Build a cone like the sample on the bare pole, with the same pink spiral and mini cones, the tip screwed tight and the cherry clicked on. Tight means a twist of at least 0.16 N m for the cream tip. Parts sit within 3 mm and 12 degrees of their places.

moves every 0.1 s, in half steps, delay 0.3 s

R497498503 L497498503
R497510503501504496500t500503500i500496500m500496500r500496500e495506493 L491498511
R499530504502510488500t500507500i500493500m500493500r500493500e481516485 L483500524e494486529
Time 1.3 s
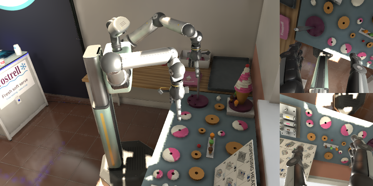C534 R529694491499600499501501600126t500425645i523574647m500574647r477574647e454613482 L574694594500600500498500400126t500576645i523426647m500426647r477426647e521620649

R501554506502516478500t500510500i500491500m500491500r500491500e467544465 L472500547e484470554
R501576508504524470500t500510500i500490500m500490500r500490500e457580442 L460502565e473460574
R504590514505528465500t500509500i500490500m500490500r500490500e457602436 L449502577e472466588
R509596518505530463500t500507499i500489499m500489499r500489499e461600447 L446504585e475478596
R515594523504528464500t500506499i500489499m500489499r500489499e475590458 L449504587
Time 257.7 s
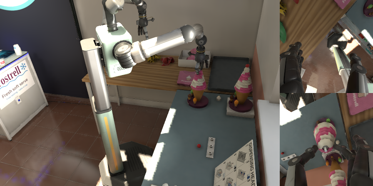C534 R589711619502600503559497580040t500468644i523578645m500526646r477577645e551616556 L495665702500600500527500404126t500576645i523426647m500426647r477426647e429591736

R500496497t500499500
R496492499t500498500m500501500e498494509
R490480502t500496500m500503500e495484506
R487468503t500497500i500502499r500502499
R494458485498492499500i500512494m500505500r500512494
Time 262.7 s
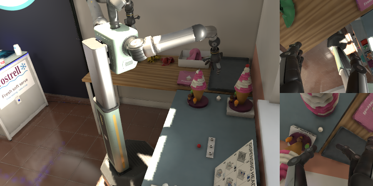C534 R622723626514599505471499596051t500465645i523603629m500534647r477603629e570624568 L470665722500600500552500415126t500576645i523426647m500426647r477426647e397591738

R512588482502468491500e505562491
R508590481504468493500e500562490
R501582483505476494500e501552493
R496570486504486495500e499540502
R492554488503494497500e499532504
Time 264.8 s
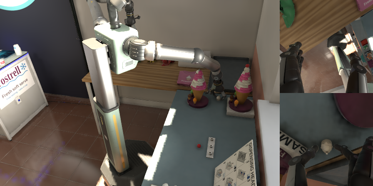C534 R628777620519597515437500578041t500469645i523601630m500528646r477602630e569657571 L470665723500600500552500415126t500576645i523426647m500426647r477426647e397591738

hold
Rt500501501i500502498m500498500
Rt500504501m500495500
R498496499t500508500m500492500r500502498
Rt500511500m500490500
Rt500503500m500498500
Rt500504499i500502498m500493498r500501499
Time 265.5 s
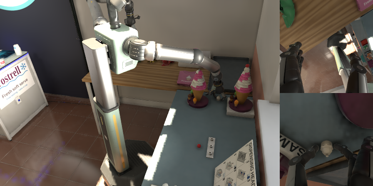C534 R629778620519597515437500578040t500470645i523600632m500528647r477601631e568659573 L470665723500600500552500415126t500576645i523426647m500426647r477426647e397591738

Rt500508497i500499501m500485495r500498501
Rt500512495i500496503m500480492r500495504
Rt500512496i500494504m500482493r500494505
R498496499t500513496i500494505m500481493r500496503
R498494499i500493504r500497502
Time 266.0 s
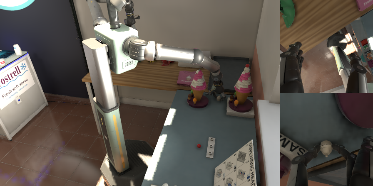C534 R629778620519597515437500578026t500476645i523598633m500521646r477597634e568659573 L470665723500600500552500415126t500576645i523426647m500426647r477426647e397591738

R498490499i500493504r500497502
R498484499i500493504r500497502
R498476499i500493504r500497502
R497466497i500493504
R497444497
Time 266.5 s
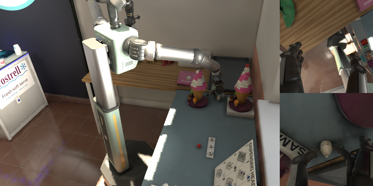C534 R629776620519597515437500578025t500477644i523587640m500520646r477590639e568658572 L470665723500600500552500415126t500576645i523426647m500426647r477426647e397591738

R496424502
R495410503500502500500i500497501e510438482
R491408505499506502500
R488404511499508502500
R486402514500510500500
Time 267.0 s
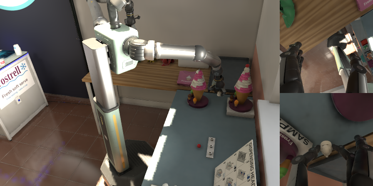C534 R629764620519597515437500578025t500477644i523580644m500520646r477588641e570650566 L470665722500600500552500415126t500576645i523426647m500426647r477426647e397591738

R486412514500510500500
R487424513499510502500
R482424519499512502500
R474418528500514500500
R466414542500518500500e497456523
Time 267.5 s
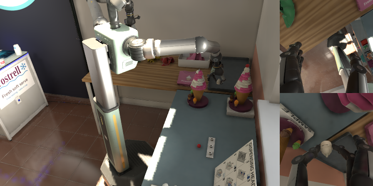C534 R626737624521597514444500583025t500477644i523578645m500520646r477588641e570632560 L470665722500600500552500415126t500576645i523426647m500426647r477426647e397591738

R457416553499518502500e495454537
R448426563499518502500e495464550
R440436570499518502500e493470559
R438446576499518502500e491474568
R435454579500518500500e485466578
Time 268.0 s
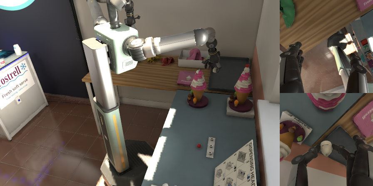C534 R619717633522597511456500590025t500477644i523578645m500520646r477588641e570623564 L470665722500600500552500415126t500576645i523426647m500426647r477426647e397591738

R434466580500518500500e479464586
R433472582500516500500e472466591
R432472584499516502500e465470596
R431474581499516502500e460474594
R433476582500516500500e454476591
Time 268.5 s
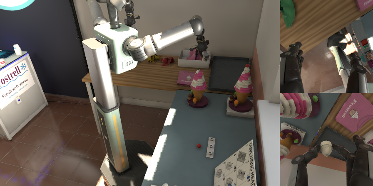C534 R603704655524597507472500596025t500477644i523578645m500520646r477588641e567614582 L470665723500600500552500415126t500576645i523426647m500426647r477426647e397591738

R439478574500516500500e453486583
R450480557502512501500e458488567
R468488536502506501500e466486545
R486492514
R497496500501502498500
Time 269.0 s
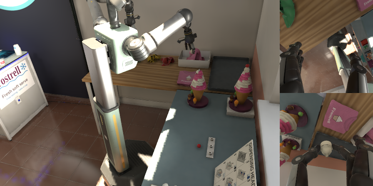C534 R584697680524597502489501599025t500477644i523578645m500520646r477588641e554605609 L469665723500600500552500415126t500576645i523426647m500426647r477426647e397591738

hold
R498500496
B500500499
B499501492
B497503478
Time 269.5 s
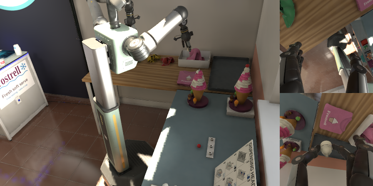C534 R582695684524597502491500600025t500477644i523578645m500520646r477588641e551604612 L470665723500600500552500415126t500576645i523426647m500426647r477426647e397591738

B494504462
B492506449
B491507439
B491508432
B491508431
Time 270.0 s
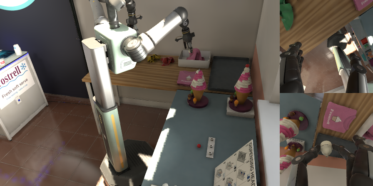C534 R585696672524597500500500600025t500477644i523578645m500520646r477588641e548604600 L477665720500600499545499411126t500576645i523426647m500426647r477426647e408591742

B491509433
B491508439
B493506449
B494504461
B497502477
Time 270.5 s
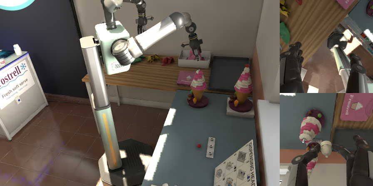C534 R590696634524597494525500597025t500477644i523578645m500520646r477588641e536604575 L497665708500600500521500402126t500576645i523426647m500426647r477426647e436591747

hold
hold
hold
hold
hold
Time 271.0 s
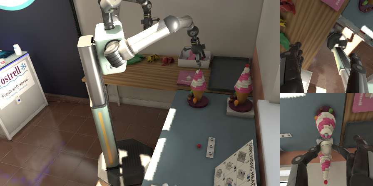C534 R589695619523597492535500594025t500477644i523578645m500520646r477588641e531604567 L504665702500600500511500401126t500576645i523426647m500426647r477426647e445591746

hold
hold
hold
hold
hold
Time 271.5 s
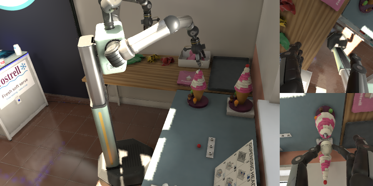C534 R589696619523597492534500594025t500477644i523578645m500520646r477588641e531604567 L504665702500600500511500401126t500576645i523426647m500426647r477426647e445591746

R495504493500502500500
R493508486500504500500
R495506488
hold
hold
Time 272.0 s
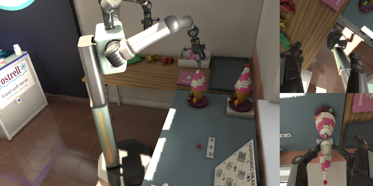C534 R589696619523597491535500594025t500477644i523578645m500520646r477588641e531604566 L504665702500600499511499401126t500576645i523426647m500426647r477426647e445591746

hold
hold
hold
hold
hold
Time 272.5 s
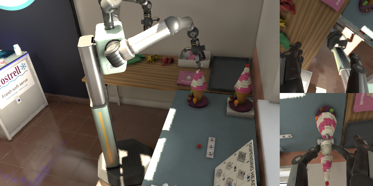C534 R588697618523597491536500593025t500477644i523578645m500520646r477588641e532605566 L504665702500600500511500401126t500576645i523426647m500426647r477426647e445591746

hold
R497498495
hold
R498498496
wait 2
R496512502503500500500
R495524506507500498500
R495528503507500498500
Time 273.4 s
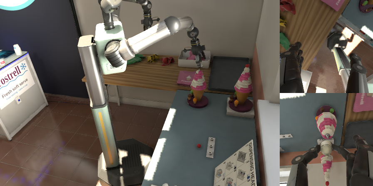C534 R588697618523597491536500593025t500477644i523578645m500520646r477588641e532605565 L504665702500600500511500401126t500576645i523426647m500426647r477426647e445591746

R496524502
R497518500503500500500
R497512500
R497506497
hold
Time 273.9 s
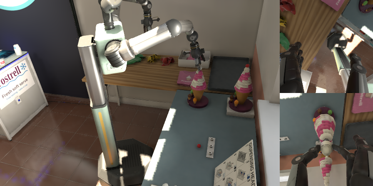C534 R588704619524597495536496593025t500477644i523578645m500520646r477588641e533609563 L504665702500600500511500401126t500576645i523426647m500426647r477426647e445591746

hold
hold
R498504499
R498508499
hold
hold
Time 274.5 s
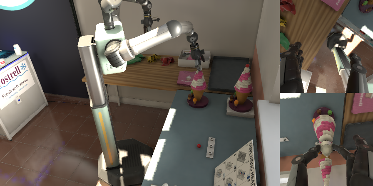C534 R588705619524597495536496593025t500477644i523578645m500520646r477588641e534610563 L504665702500600500511500401126t500576645i523426647m500426647r477426647e445591746

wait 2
Rt500509497m500485495
R498498496t500503499m500495499
Rt500499500m500501500
hold
R500498497t500499500
Rt500499500m500500499
Rt500497500m500502500
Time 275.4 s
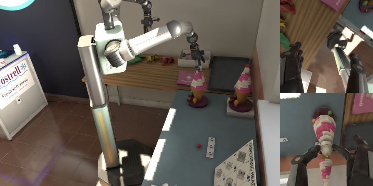C534 R588706619524597495536496593029t500476644i523578645m500523647r477588641e534610563 L504665702500600499511500401126t500576645i523426647m500426647r477426647e445591746

Rt500492500i500508496m500508500r500505497
R500498497502498507500t500491500i500516491m500509500r500508494
R500500497503498515500t500494500i500517490m500506500r500511491
R501502496504498524500i500515490r500510492
R503504497504496527500i500510492r500508494
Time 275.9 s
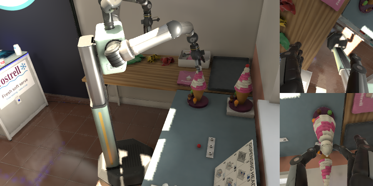C534 R588706619522598496536496593041t500470645i523585641m500529646r477591639e534610563 L504665702500600500511500401126t500576645i523426647m500426647r477426647e445591746

R503502497504496524500i500506495
R500500497503490518500i500504497r500502498
R498498499502454507500
R498498496500416500500i500501499r500502498e490480515
R497498495501400498500r500503497
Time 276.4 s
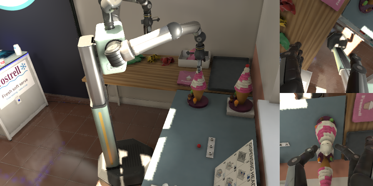C534 R589707619501600500531500595046t500467645i523601630m500531646r477601631e534614570 L504665702500600500511500401126t500576645i523426647m500426647r477426647e445591746

R497498497501394498500e495490509
R497498497501396498500e501504508
R498500499500396500500e499506507
R500498497501396498500e501504506
R497498497501396498500e501504506
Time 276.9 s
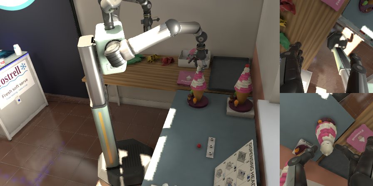C534 R589707619500600500444500583046t500467645i523602629m500531646r477600631e533610571 L504665702500600500511500401126t500576645i523426647m500426647r477426647e445591746

R497498497500394497500e499504507
R497498497500396497500e499502507
R497498497501396498500e501504506
R497498497501396498500e502506504
R498498496501394498500e501504506
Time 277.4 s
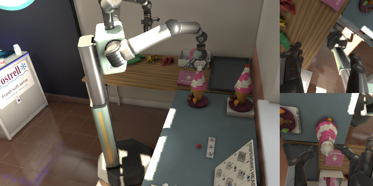C534 R589707619500600500400500497046t500467645i523602629m500531646r477600631e533610571 L504665702500600500511500401126t500576645i523426647m500426647r477426647e445591746

R498498496500396500500e498502509
R497498497500396500500e499506507
R497498497501396498500e501504506
R497500497501396498500e499502504
R497498497501394498500e501504506
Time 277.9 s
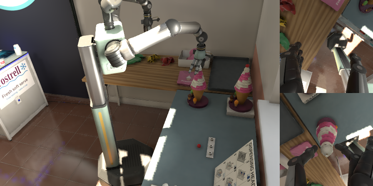C534 R589707619500600500449500414046t500467645i523602629m500531646r477600631e533610572 L504665702500600500511500401126t500576645i523426647m500426647r477426647e445591746

R497498497501394498500e501506506
R498498496501396498500e499502507
R497498497501396498500
R497498497501394498500
R497500497500394497500
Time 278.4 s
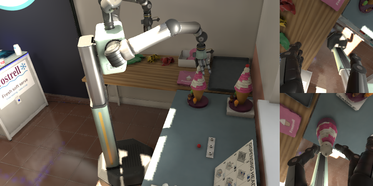C534 R589707619500600500544500410046t500467645i523602629m500531646r477600631e533610571 L504665702500600500511500401126t500576645i523426647m500426647r477426647e445591746

R497498497500402497500e485474521
R497498497500440500500
hold
hold
hold
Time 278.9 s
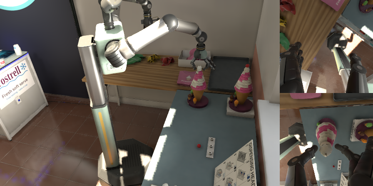C534 R589707619500600500597500476046t500467645i523602629m500531646r477600631e529603575 L504665702500600500511500401126t500576645i523426647m500426647r477426647e445591746

R498498496501504498500t500501500m500499500r500502498
R497498497500506500500t500504500m500495500
R497498497500504500500t500508500m500492500
R497498497500502500500t500511500m500490500r500503497
R500498497500504500500t500501500m500498500
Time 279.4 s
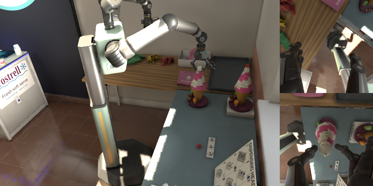C534 R589707619500600500597500474044t500468645i523602629m500530646r477600632e529603575 L504665702500600500511500401126t500576645i523426647m500426647r477426647e445591746

R500498497500508500500t500505499i500497503m500492498r500502498
R498498496500518500500t500509497i500494505m500487495r500498501
R498498496500534500500t500512496i500494505m500484494r500495504
R498500496500564500500t500509497i500494505m500488496r500495504
R498500496500590500500t500510497i500494505m500487496r500496503
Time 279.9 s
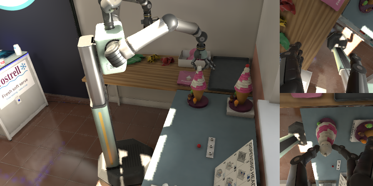C534 R589707619500600500594500467028t500475644i523600631m500520645r477597634e530604575 L504665702500600500511500401126t500576645i523426647m500426647r477426647e445591746

R500500497500600500500t500511497i500493505m500485495r500497502
R500500497500602500500t500512497i500494505m500484495e515538491
R500500497500602500500
R500500497500604500500i500497502r500498501
R501500498500604500500i500499501r500498501
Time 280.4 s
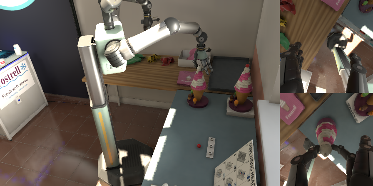C534 R589707619500600500542500409026t500476644i523591639m500519645r477590640e533610571 L504665702500600500511500401126t500576645i523426647m500426647r477426647e445591746

R501500498502602501500r500497502
R501500498502602501500m500483494r500496502e503516505
R501500498499602502500e498504509
R501500498499602502500e498502509
R501500498500604500500r500497501
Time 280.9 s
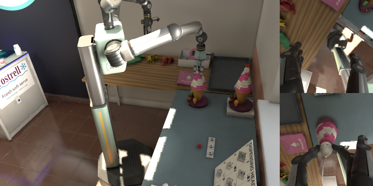C534 R589707619500600500447500415025t500477644i523588640m500520646r477586642e535616569 L504665702500600499511499401126t500576645i523426647m500426647r477426647e445591746

R501500498500602500500e501504506
R503500497500602500500t500509497r500496502e498496509
R501500498500600500500r500496502e498498509
R500500497500602500500e501504506
R503500497500602500500e501506508
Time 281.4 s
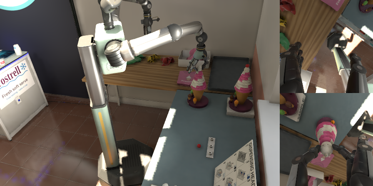C534 R589707619500600500400500497025t500478644i523589640m500521646r477581644e535616570 L504665702500600500511500401126t500576645i523426647m500426647r477426647e445591746

R503500497500602500500m500480493e501506506
R503500497500604500500m500481493e501506506
R503500497500604500500e499502507
R503500497500604500500e499500507
R503500497500602500500e499500507
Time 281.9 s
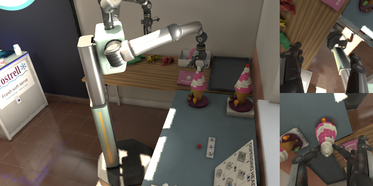C534 R588707619500600500441500581025t500478644i523589640m500521646r477578645e535617570 L504665702500600500511499401126t500576645i523426647m500426647r477426647e445591746

R503500497500602500500e499502507
R503498497499602502500e498502509
R504498495499602502500e499506507
R502500494500604500500e501502506
R502500494500602500500e499500504
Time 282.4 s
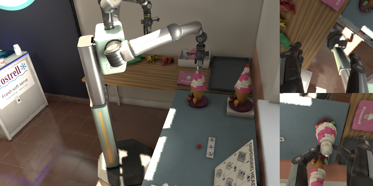C534 R588707619500600500534500594025t500477644i523589640m500520646r477578645e535616570 L504665702500600500511500401126t500576645i523426647m500426647r477426647e445591746

R502498494500602500500e499500507
R501498493498602499500
R499500494500596500500e503512505
R499500494500560500500
R499498494
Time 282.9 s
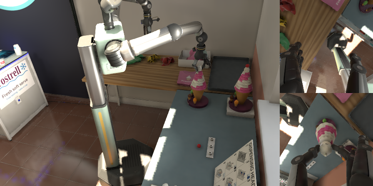C534 R589707619500600500594500533025t500476644i523589640m500519645r477578645e535616570 L504665702500600500511500401126t500576645i523426647m500426647r477426647e445591746

R499498494500502500500
hold
hold
R499498494500496500500t500509497m500488496
R499498494498492499500t500503499m500496499
